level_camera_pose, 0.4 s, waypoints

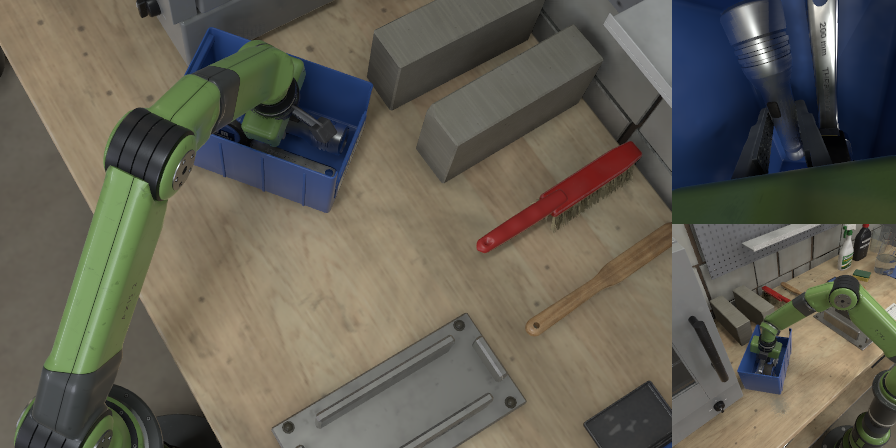R -15 1168 627, 9 97 24, -33 25 -91, 29. Camera 1183, 5 93 37, 100 -5 0
R496792407509597524467525409029

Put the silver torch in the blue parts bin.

R496791407509597524467525409044
